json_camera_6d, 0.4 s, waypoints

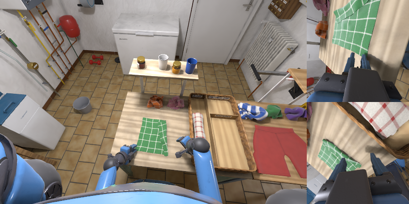R 182 263 807, -13 30 95, 64 75 -15, 75. L -124 299 864, 37 -7 93, -7 99 11, 22. Base. Head 6 54. Camera 918, 0 -58 -81
{"right": {"position": [0.182, 0.263, 0.807], "rotation": [0.755, -0.589, 0.287, 0.643, 0.751, -0.151], "gripper": 0.075}, "left": {"position": [-0.124, 0.299, 0.864], "rotation": [0.925, 0.107, -0.364, -0.073, 0.992, 0.106], "gripper": 0.022}, "base": [0.000, 0.000, 0.000], "head": [0.100, 0.946]}

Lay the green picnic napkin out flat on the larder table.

{"right": {"position": [0.158, 0.250, 0.826], "rotation": [0.826, -0.489, 0.279, 0.554, 0.793, -0.252], "gripper": 0.075}, "left": {"position": [-0.129, 0.287, 0.852], "rotation": [0.915, 0.025, -0.402, -0.019, 1.000, 0.018], "gripper": 0.022}, "base": [0.000, 0.000, 0.000], "head": [0.100, 0.946]}
